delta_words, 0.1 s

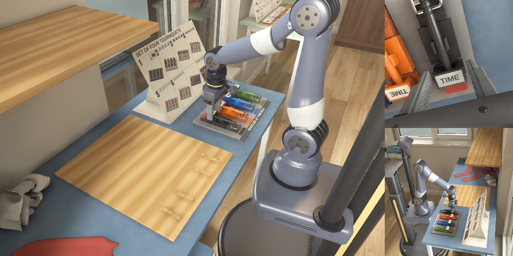R 85 642 892, 1 100 0, -51 0 -86, 51. Base. Camera 698, 0 63 78, 100 0 0

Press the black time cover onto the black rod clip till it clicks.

R right 0 tipaway 0 open 5 B500500500
